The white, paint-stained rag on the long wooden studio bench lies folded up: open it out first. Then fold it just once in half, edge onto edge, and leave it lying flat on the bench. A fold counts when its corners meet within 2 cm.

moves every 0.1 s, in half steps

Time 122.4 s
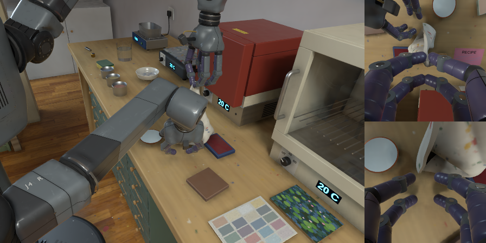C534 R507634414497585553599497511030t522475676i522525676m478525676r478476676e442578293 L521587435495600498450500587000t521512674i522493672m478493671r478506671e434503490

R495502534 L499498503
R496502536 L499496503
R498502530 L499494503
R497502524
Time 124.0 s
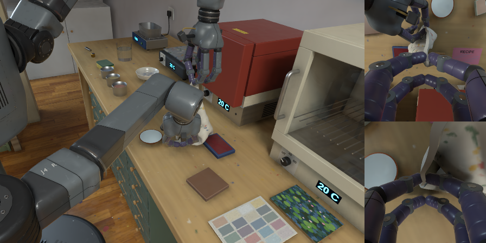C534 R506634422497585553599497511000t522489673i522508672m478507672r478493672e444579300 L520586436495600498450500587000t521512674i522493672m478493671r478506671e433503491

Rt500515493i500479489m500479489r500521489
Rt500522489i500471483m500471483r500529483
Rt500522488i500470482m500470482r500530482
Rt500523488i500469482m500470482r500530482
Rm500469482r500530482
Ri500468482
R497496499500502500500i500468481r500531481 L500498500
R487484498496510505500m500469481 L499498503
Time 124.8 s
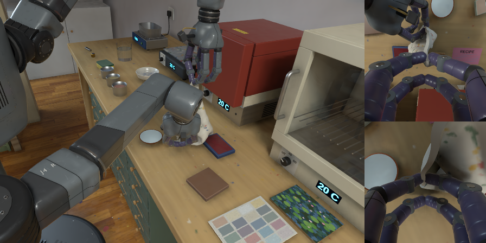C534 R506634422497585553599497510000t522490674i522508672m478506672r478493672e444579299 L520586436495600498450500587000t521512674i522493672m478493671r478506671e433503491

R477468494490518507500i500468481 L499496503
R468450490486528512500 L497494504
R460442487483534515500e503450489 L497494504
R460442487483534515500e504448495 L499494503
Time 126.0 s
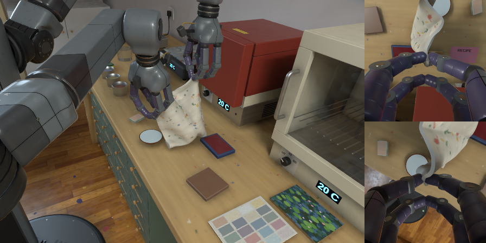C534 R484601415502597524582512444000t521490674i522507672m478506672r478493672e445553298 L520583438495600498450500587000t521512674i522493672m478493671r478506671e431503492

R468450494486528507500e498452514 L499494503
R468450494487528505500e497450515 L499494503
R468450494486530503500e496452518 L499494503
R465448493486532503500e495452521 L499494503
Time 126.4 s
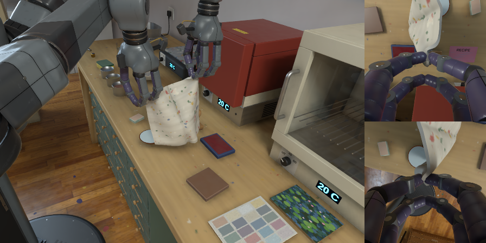C534 R477591413504599513567507426000t521490673i522507672m478506672r478493672e444543301 L520581439495600498450500587000t521512674i522493672m478493671r478506671e431503492

R464444496486532503500 L499494503
R467450497486530503500 L499496503
R473460496489524501500 L499496503
R486478498493514499500
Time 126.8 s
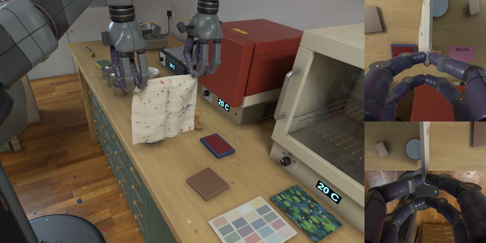C534 R471581412505600504551501414000t521490673i522507672m478506672r478493672e443533305 L520581440495600498450500587000t521512674i522493672m478493671r478506671e430503492

R496494497
hold
hold
hold
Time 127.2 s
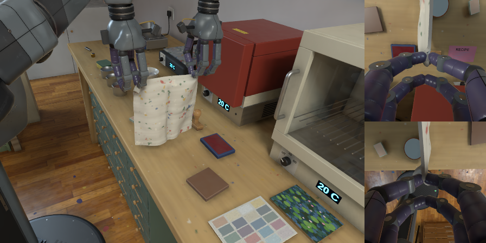C534 R471581412505600503549500413000t521490673i522507672m478506672r478493672e442532306 L520581440495600498450500587000t521512674i522493672m478493671r478506671e430503492

R498498501
hold
hold
hold
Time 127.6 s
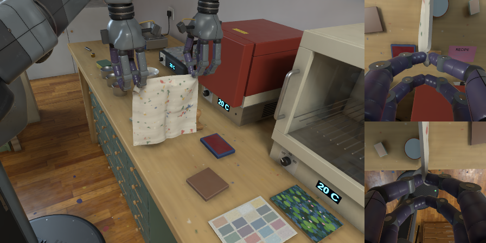C534 R471580412505600503550500413000t521490673i522507672m478506672r478493672e443532306 L520581440495600498450500587000t521512674i522493672m478493671r478506671e430503492

hold
hold
hold
hold
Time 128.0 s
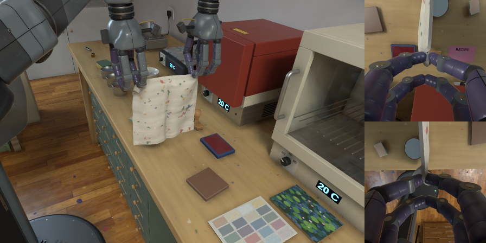C534 R471580412505600503550500413000t521490673i522507672m478506672r478493672e443532306 L520581440495600498450500587000t521512674i522493672m478493671r478506671e430503492

hold
hold
hold
hold
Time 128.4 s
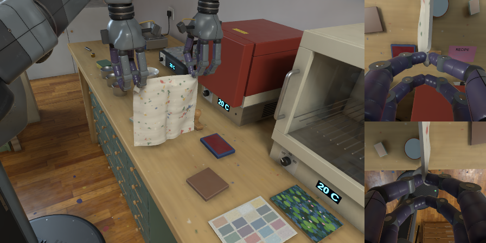C534 R471580412505600503550500413000t521490673i522507672m478506672r478493672e443532306 L520581440495600498450500587000t521512674i522493672m478493671r478506671e430503492

hold
hold
hold
hold
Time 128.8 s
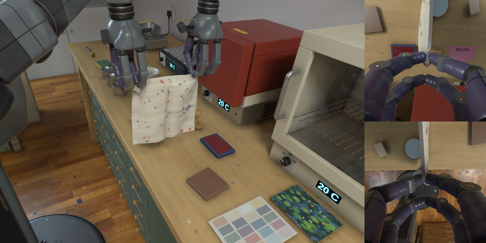C534 R471580412505600503550500413000t521490673i522507672m478506672r478493672e442532306 L520581440495600498450500587000t521512674i522493672m478493671r478506671e430503492

hold
hold
hold
hold
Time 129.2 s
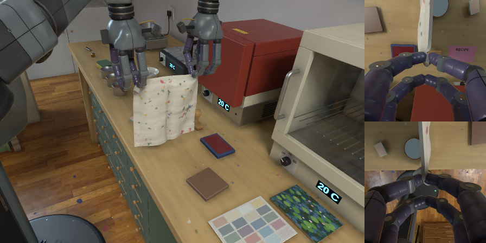C534 R471580412505600503550500413000t521490673i522507672m478506672r478493672e442532306 L520581440495600498450500587000t521512674i522493672m478493671r478506671e430503492

hold
hold
hold
hold
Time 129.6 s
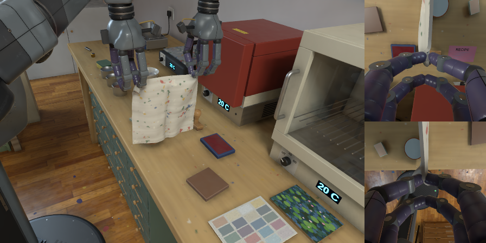C534 R471580412505600503550500413000t521490673i522507672m478506672r478493672e442532306 L520581440495600498450500587000t521512674i522493672m478493671r478506671e430503492

hold
hold
hold
hold
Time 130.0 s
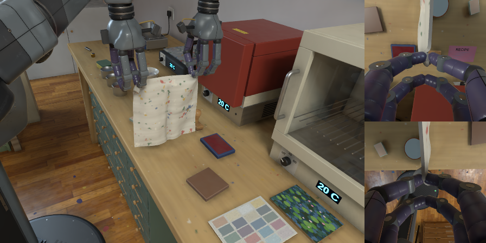C534 R471580412505600503550500413000t521490673i522507672m478506672r478493672e442532306 L520581440495600498450500587000t521512674i522493672m478493671r478506671e430503492

hold
hold
hold
hold
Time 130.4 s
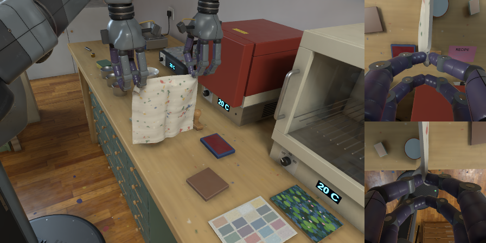C534 R471580412505600503550500413000t521490673i522507672m478506672r478493672e442532306 L520581440495600498450500587000t521512674i522493672m478493671r478506671e430503492

hold
R500508496 L501506497
R503516492 L503514492
R507522487 L506524486
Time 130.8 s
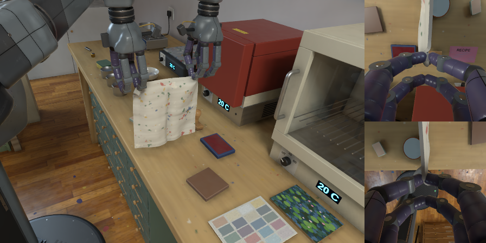C534 R471583411505600503550500413000t521490673i522507672m478506672r478493672e443533305 L520583439495600498450500587000t521512674i522493672m478493671r478506671e431503492

R511528483 L510530481
R513534477 L511536478
R513538473 L514538475499500498500
R514542470 L515540472
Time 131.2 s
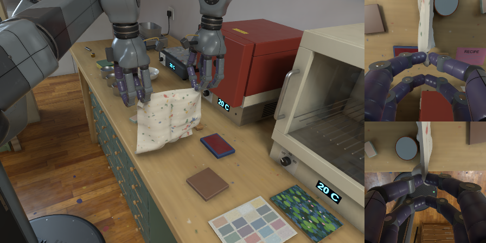C534 R474591406505600503550500413000t521490673i522507672m478506672r478493672e443537301 L523591434495600498451500587000t521512674i522493672m478493671r478506671e435503489

R516544467 L518542466e534512482
R523552457 L523550458e546528485
R530556449 L530558449e553530477
R532562440 L533562442e559532470
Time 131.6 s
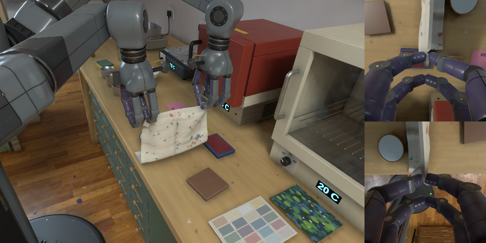C534 R480602396505600503550500413000t521490673i522507672m478506672r478493672e441542293 L529602424495600498450500587000t521512674i522493672m478493671r478506671e445508484

R533562438 L534562440e558534465
R529558440 L532558440e554536465
R528554445 L530554446e549538468
R527552448 L530552449e545536465
